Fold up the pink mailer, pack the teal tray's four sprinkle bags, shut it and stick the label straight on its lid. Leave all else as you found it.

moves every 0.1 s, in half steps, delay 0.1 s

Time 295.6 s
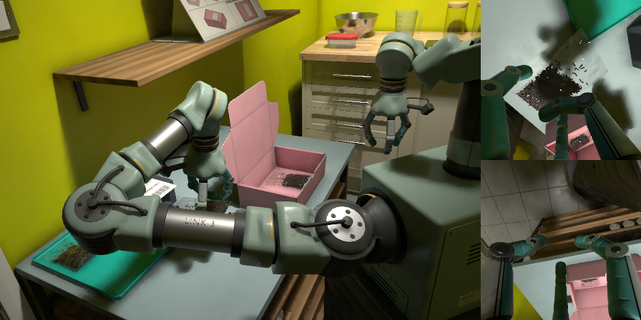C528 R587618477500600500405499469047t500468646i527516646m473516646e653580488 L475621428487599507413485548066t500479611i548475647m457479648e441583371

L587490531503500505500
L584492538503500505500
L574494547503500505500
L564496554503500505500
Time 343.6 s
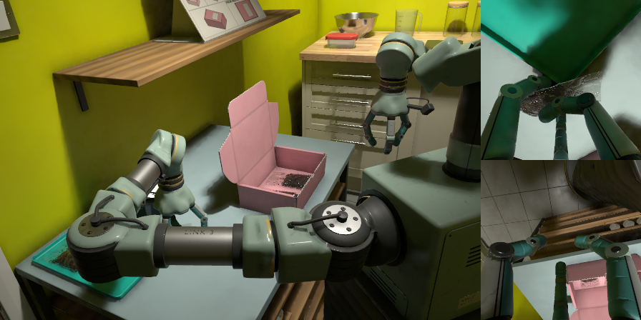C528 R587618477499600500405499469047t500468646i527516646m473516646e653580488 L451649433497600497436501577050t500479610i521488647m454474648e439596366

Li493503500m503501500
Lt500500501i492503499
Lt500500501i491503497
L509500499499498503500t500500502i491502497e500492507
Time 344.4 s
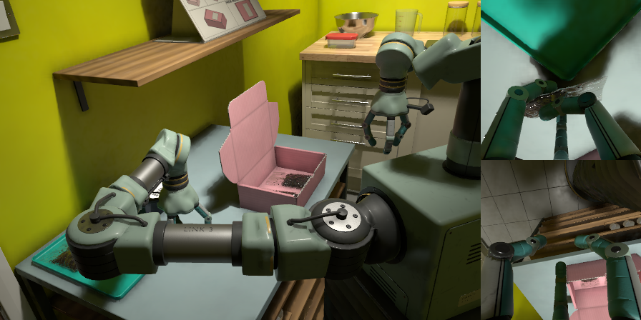C528 R587618477499600500405499469047t500468646i527516646m473516646e653579488 L454649433497600497433500574043t500479614i513492645m454475647e439595366

L557496499500478500500t500500503i509495503
L556494497500476500500t500500504i508497503
L556494497500476500500t500500504i502501502m501500501
L556494497500476500500i497503500m503502500
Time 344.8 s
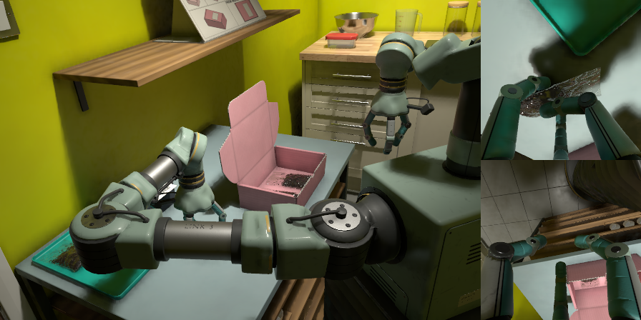C528 R587618477500600500405499469047t500468646i527516646m473516646e653580488 L465649433497600496422500563049t500479618i523487648m456475648e439595370

L554496498500476500500i494503499
L551498498500476500500t500500499i492504498m504502500
L550500496500476500500t500500498i490505496m506503500
L547500496500476500500t500503500i489504495m507503499
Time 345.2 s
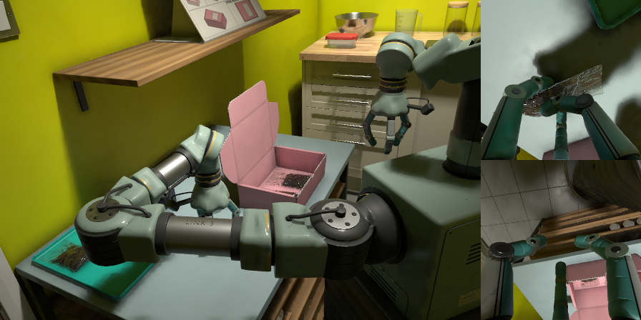C528 R587618477499600500405499469047t500468646i527516646m473516646e653579488 L474649432498600496413500550044t500478618i518491647m457477648e440595375

L547500496500476500500t500506503i489503495
L543500496497478499500t500507503i490501496
L534502497497482499500t500507503i492498498m507500500
L522504497
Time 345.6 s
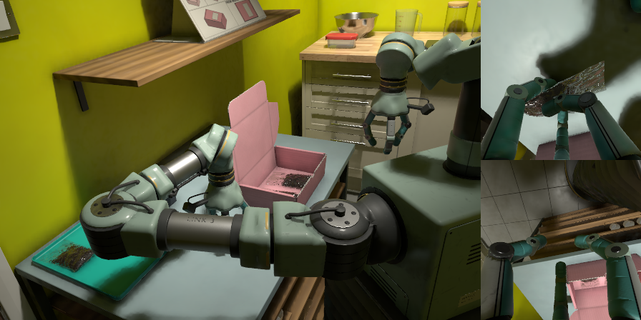C528 R587618477499600500405499469047t500468646i527516646m473516646e653579488 L481649432498600496408500539037t500482617i514494645m458480647e440595378

L512504497
L505504497498498501500
hold
hold
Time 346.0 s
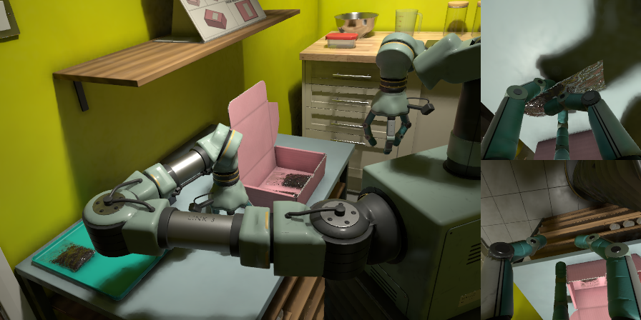C528 R587618477499600500405499469047t500468646i527516646m473516646e653580488 L483649432499600496406500535036t500485618i514492645m458480647e440596380

Lt500500502i500500501m502499500
Lt500497501i489506494m488493500
Lt500495501
Lt500495500m488493499
Lt500498502m491494498
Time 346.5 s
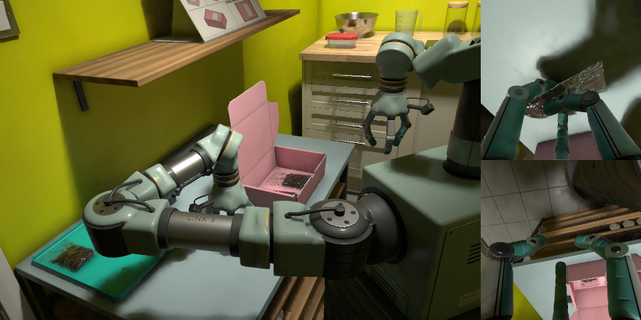C528 R587618477499600500405499469047t500468646i527516646m473516646e653580488 L483649432499600496406500535043t500481618i509494643m448474648e440596380

Lt500503504i493504496m496498499
Lt500507503m503502500
hold
hold
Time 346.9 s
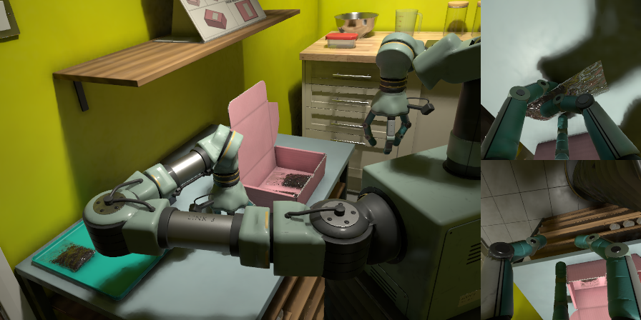C528 R587618477499600500405499469047t500468646i527516646m473516646e653579488 L483649432498600496407500536045t500481617i509496643m445472646e440596380

L502498499
hold
hold
L504490499502502499500
L508482497502506499500
